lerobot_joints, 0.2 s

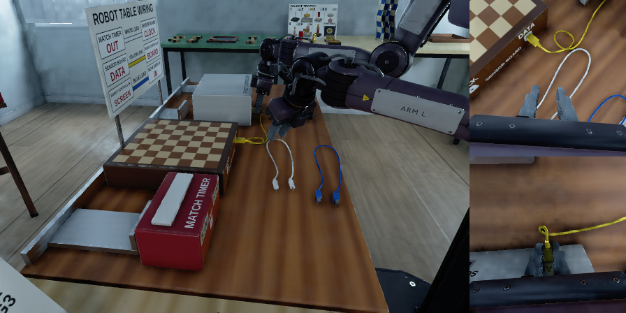R joints 16 0 29 78 12 -82 135, 523 -414 822, 20 1 -98, -7 100 0, 14. L joints 1 -7 -33 93 -9 -71 -9, 451 -106 873, 30 -36 -88, -77 -63 0, 27. Torso joints 823. Base. Camera 459 613 1216, 12 -86 -50, -99 -14 -1
{"right_j1.pos": 15.6, "right_j2.pos": -0.4, "right_j3.pos": 29.3, "right_j4.pos": 78.5, "right_j5.pos": 11.5, "right_j6.pos": -81.5, "right_j7.pos": 135.4, "right_grip.pos": 13, "left_j1.pos": 1.2, "left_j2.pos": -7.0, "left_j3.pos": -33.5, "left_j4.pos": 93.3, "left_j5.pos": -9.4, "left_j6.pos": -71.1, "left_j7.pos": -8.6, "left_grip.pos": 24, "t1.pos": 822.9, "forward.pos": 0.0, "left.pos": 0.0, "turn_left.pos": 0.0}

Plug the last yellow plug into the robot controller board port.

{"right_j1.pos": 15.5, "right_j2.pos": -0.5, "right_j3.pos": 29.5, "right_j4.pos": 78.7, "right_j5.pos": 11.5, "right_j6.pos": -81.7, "right_j7.pos": 135.3, "right_grip.pos": 27, "left_j1.pos": 1.1, "left_j2.pos": -6.9, "left_j3.pos": -33.6, "left_j4.pos": 93.4, "left_j5.pos": -9.4, "left_j6.pos": -71.1, "left_j7.pos": -8.5, "left_grip.pos": 24, "t1.pos": 823.0, "forward.pos": -0.2, "left.pos": 0.0, "turn_left.pos": 0.0}
